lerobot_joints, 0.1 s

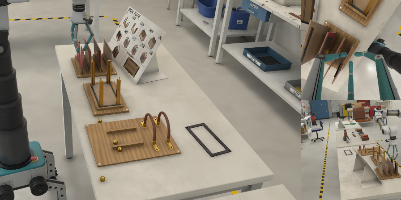R joints 99 20 -115 107 -88 67 92, 385 22 127, 0 0 -100, -99 12 0, 29, tips 0 -21 199, 18 10 199, -18 10 199. Torso joints 481. Base. Camera -89 -1647 909, 41 75 -53, 90 -43 8
{"j1.pos": 99.3, "j2.pos": 19.7, "j3.pos": -115.1, "j4.pos": 107.4, "j5.pos": -88.0, "j6.pos": 66.6, "j7.pos": 92.5, "grip.pos": 16, "thumb_x.pos": 0.0, "thumb_y.pos": -21.0, "thumb_z.pos": 199.3, "index_x.pos": 17.8, "index_y.pos": 10.3, "index_z.pos": 199.2, "middle_x.pos": -17.8, "middle_y.pos": 10.3, "middle_z.pos": 199.2, "t1.pos": 481.4, "forward.pos": 0.0, "left.pos": 0.0, "turn_left.pos": 0.0}

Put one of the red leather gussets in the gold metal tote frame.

{"j1.pos": 98.8, "j2.pos": 19.3, "j3.pos": -115.4, "j4.pos": 107.0, "j5.pos": -88.3, "j6.pos": 66.3, "j7.pos": 92.5, "grip.pos": 19, "thumb_x.pos": 0.0, "thumb_y.pos": -25.2, "thumb_z.pos": 200.5, "index_x.pos": 19.3, "index_y.pos": 11.1, "index_z.pos": 199.5, "middle_x.pos": -19.3, "middle_y.pos": 11.1, "middle_z.pos": 199.5, "t1.pos": 481.3, "forward.pos": 0.0, "left.pos": 0.0, "turn_left.pos": 0.0}
